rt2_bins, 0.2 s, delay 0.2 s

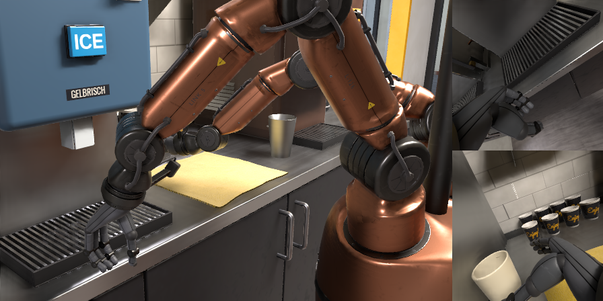R 692 168 89, 47 81 -35, 86 -51 0, 81, tips 13 -19 99, 18 97 100, 3 97 101, -11 98 98. L 315 512 64, -25 -8 -97, -92 -30 26, 27, tips 13 -19 105, 18 -59 106, 3 -60 105, -10 -60 102. Camera -223 900 446, 61 -74 -29, -77 -64 1

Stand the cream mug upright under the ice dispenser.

0 133 141 124 128 128 128 0 128 134 130 128 125 130 128 127 129 128 126 129 128 128 128 128 128 128 169 128 128 128 128 128 128 128 128 128 128 128 128
